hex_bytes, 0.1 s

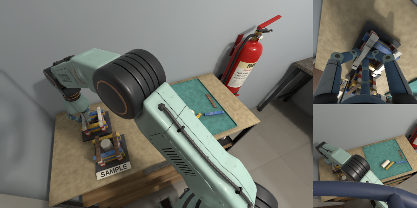R -337 552 360, -8 100 -4, 92 9 37, 14, tips 0 -20 147, 9 8 145, -10 8 145. Base. Head -22 51. Camera 1533, 0 77 63, 100 0 0

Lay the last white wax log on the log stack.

8007FF81A800800800FFF800800800800800800800800800800800800800800
